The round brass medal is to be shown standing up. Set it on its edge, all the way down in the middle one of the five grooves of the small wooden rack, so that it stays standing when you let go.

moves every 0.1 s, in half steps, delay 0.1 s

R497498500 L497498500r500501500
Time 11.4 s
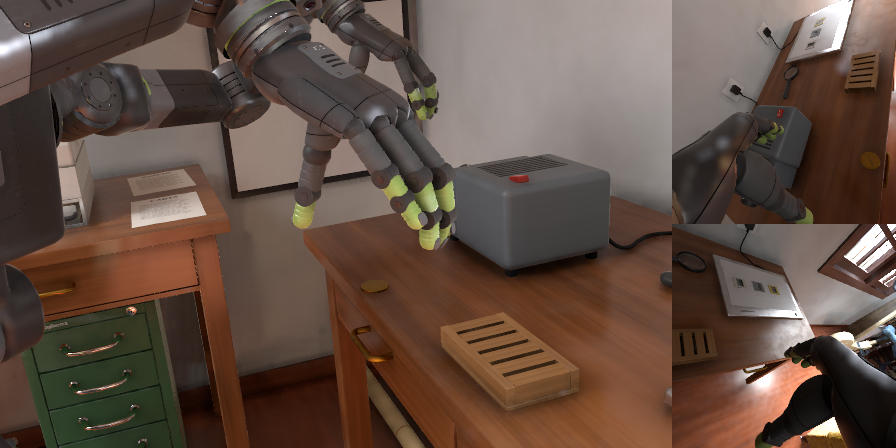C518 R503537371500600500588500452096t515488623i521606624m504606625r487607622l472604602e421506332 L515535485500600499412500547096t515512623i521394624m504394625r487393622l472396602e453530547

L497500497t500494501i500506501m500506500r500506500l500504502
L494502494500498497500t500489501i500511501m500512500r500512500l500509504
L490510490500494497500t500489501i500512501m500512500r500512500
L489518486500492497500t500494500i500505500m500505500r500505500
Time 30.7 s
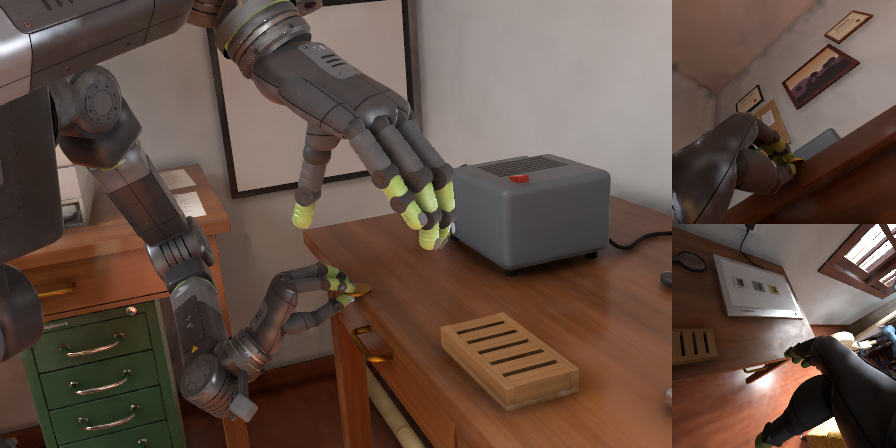C518 R503537371500600500588500452096t515488623i521606624m504606625r487607622l472604602e421506333 L495592460596500528500600500000t515459624i521446625m505445625r488451622l472449609e425590517

L500486497
L501482496501502501500
L500480494503504503500
L501478493504506507500
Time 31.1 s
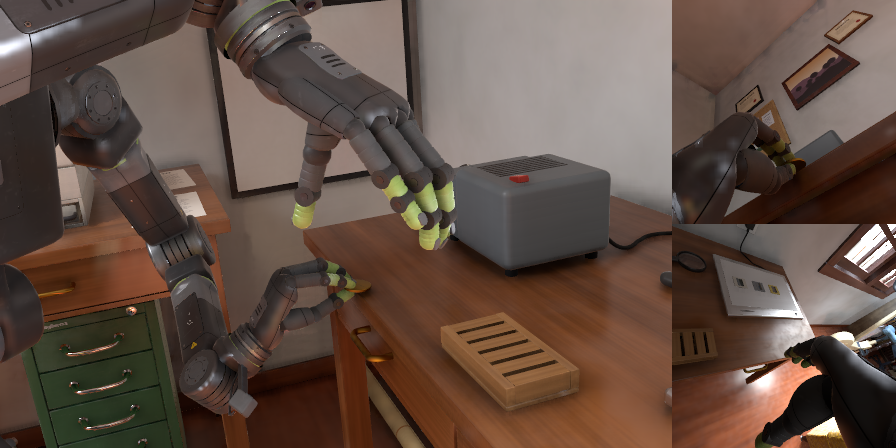C518 R503537371500600500588500452096t515488623i521606624m504606625r487607622l472604602e421506333 L495590459596500528500600501000t515459624i521446625m505445625r488451622l472449609e425590517

L501476490506508511500
L503474489507512513500
L504472487509512514500
L508470483510512516500
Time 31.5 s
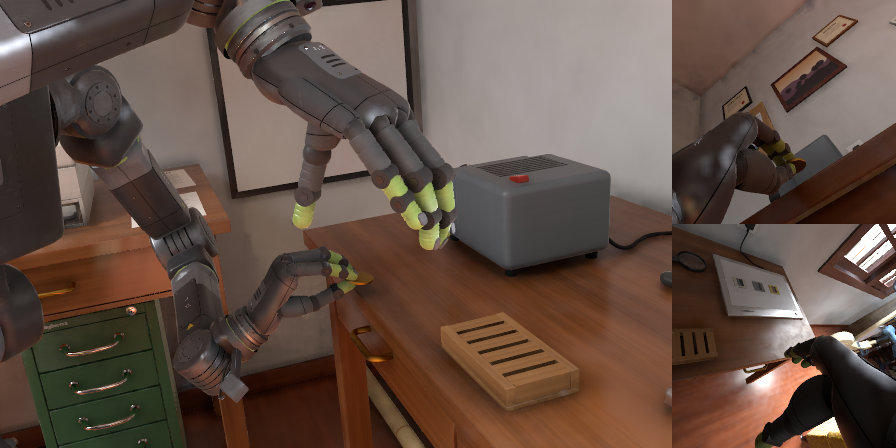C518 R503537371500600500588500452096t515488623i521606624m504606625r487607622l472604602e421506333 L496586457597507522492600505000t515459624i521446625m505445625r488451622l472449609e426587521

L514470477510514516500
L518472470510516516500
L520472466510516518500
L521474465510516518500
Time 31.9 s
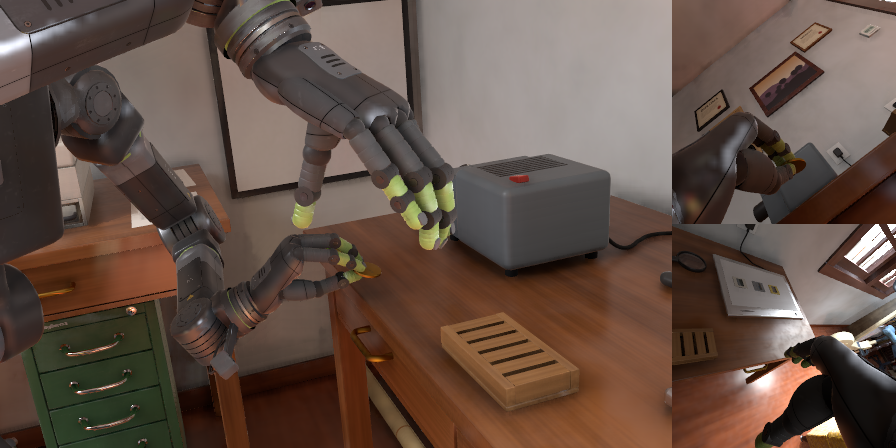C518 R503537371500600500588500452096t515488623i521606624m504606625r487607622l472604602e421506333 L499581453598515515483598512000t515459624i521446625m505445625r488451622l472449609e429584525

L522474460511516520500
L527474453511518520500
L529474450510518521500
L532474450511518523500
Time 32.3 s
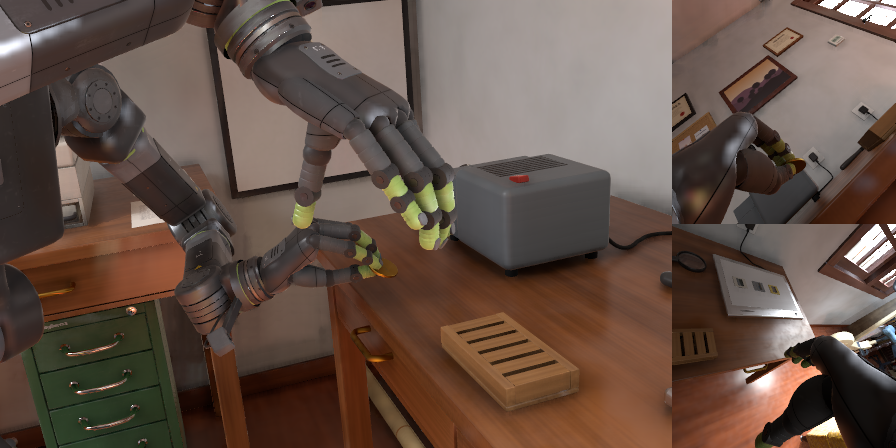C518 R503537371500600500588500452096t515488623i521606624m504606625r487607622l472604602e421506333 L505577444595530504470592523000t515459624i521446625m505445625r488451622l472449609e435582525

L532474453511518523500
L532474453513520524500
L534480452513520524500
L535480450513520524500e562474480
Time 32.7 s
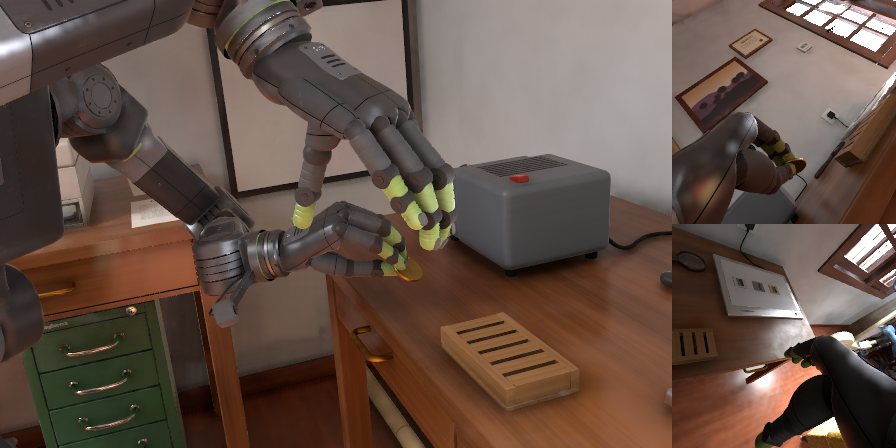C518 R503537371500600500588500452096t515488623i521606624m504606625r487607622l472604602e421506333 L511573435590544497460585534000t515459624i521446625m505445625r488451622l472449609e443580522

L535482450513520524500
L534482455513520524500
L534482457513520524500
L532484462513520524500
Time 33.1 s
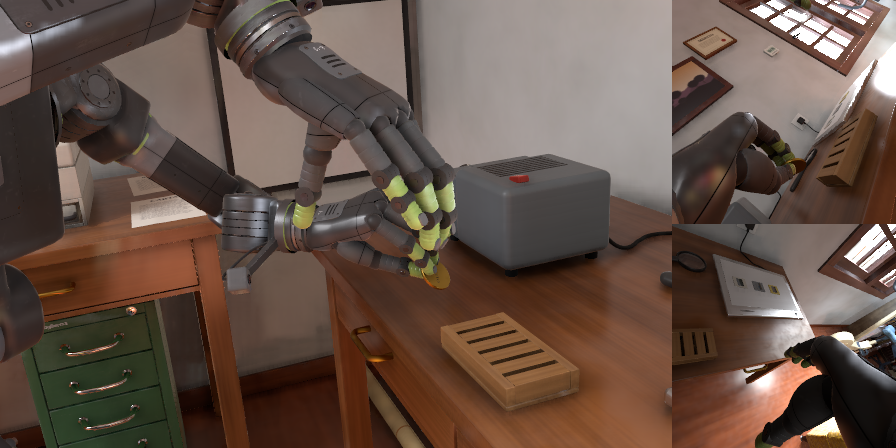C518 R503537371500600500588500452096t515488623i521606624m504606625r487607622l472604602e421506333 L519570423578561489451572549000t515459624i521446625m505445625r488451622l472449609e456575517

L530488464513520524500t503483493
L530490464514520525500
L528492466514520525500
L528492469511520525500
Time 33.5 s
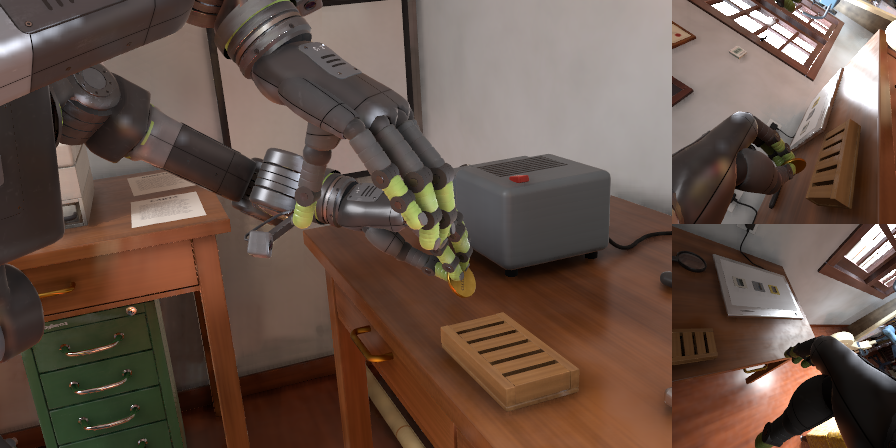C518 R503537371500600500588500452096t515488623i521606624m504606625r487607622l472604602e421506332 L525569416566573485448560561000t516459624i521446625m505445625r488451622l472449609e467566512

L525496472511520525500
L523498477511520523500
L517500480511520523500
L517500483511518523500
